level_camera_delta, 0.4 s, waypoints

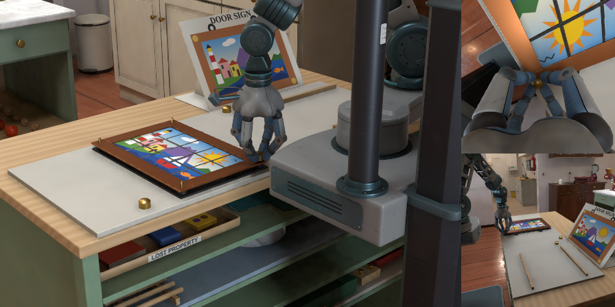R 51 643 1554, 0 100 0, 51 0 86, 19, tips 0 -19 156, 19 0 157, 0 19 157, -19 0 157. Base. Camera 1493, -1 38 92, 100 2 0

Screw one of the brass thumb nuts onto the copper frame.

R500500500500598500485t500508496i486500493m500486493r515500492 B500500500
